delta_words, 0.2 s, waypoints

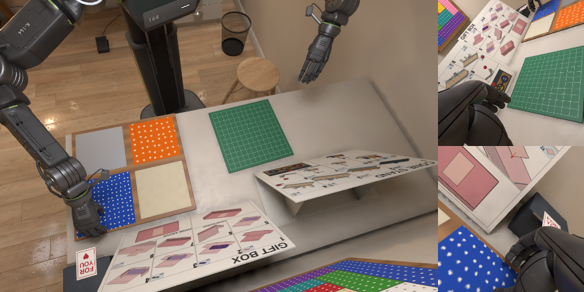R -308 747 74, 0 100 0, 26 0 -96, 37, tips 12 15 105, 18 64 105, 3 65 105, -10 65 102, -23 67 92. L 331 585 554, 0 100 0, 38 0 92, 81, tips 13 10 103, 18 -89 104, 3 -90 105, -11 -90 102, -24 -88 86. Base. Camera 1633, 6 91 40, 100 -6 0

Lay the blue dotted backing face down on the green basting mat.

R down 5 near 1 tipaway 0 open 1t500500500i500500500m500500500l500500500 L right 29 down 3 away 23 cw 6
